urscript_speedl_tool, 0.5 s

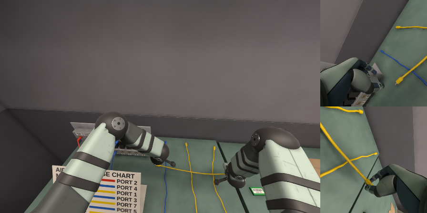R 410 711 292, 37 93 -6, 19 -2 98, 2, tips 14 29 104, 14 51 105, 6 38 52, -9 37 47. L -14 645 368, -14 99 3, -9 2 -100, 16, tips 13 -19 105, 13 -59 105, 6 -37 62, -8 -34 56. Base. Camera 1598, 0 58 82, 100 0 0

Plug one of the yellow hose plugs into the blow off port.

speedl(in_tool([0.000, 0.000, 0.000, 0.00, 0.00, 0.00]), a=5) # right
rq_move(255) # right
set_thumb([0.000, 0.000, 0.000]) # right
set_index([0.000, 0.000, 0.000]) # right
set_middle([0.000, 0.000, 0.000]) # right
set_ring([0.000, 0.000, 0.000]) # right
speedl(in_tool([0.014, -0.006, 0.103, 0.01, -0.01, 0.11]), a=5) # left
rq_move(203) # left
set_thumb([0.000, 0.000, 0.000]) # left
set_index([0.000, 0.000, 0.000]) # left
set_middle([0.000, 0.000, 0.000]) # left
set_ring([0.000, 0.000, 0.000]) # left
set_base([0.000, 0.000, 0.000])
